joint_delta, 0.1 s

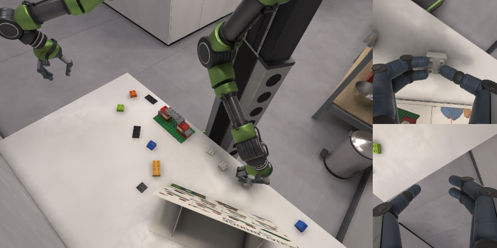R joints 0 51 24 -1 -115 -1, 646 -227 963, -1 0 -100, 100 1 -1, 46, tips 0 -33 146, 12 31 146, -12 31 146. L joints 98 -35 99 -43 -42 -108, 11 367 780, 0 0 -100, -80 60 0, 15, tips 0 16 128, 12 -17 130, -12 -17 130. Torso joints 776. Base. Camera 464 594 1629, -28 -53 -80, -94 34 11

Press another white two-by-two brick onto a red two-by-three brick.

R500499502500499500500t500500499i500500500m500500500 L452505569534416478485t500497499i500504499m500503500 B500500500
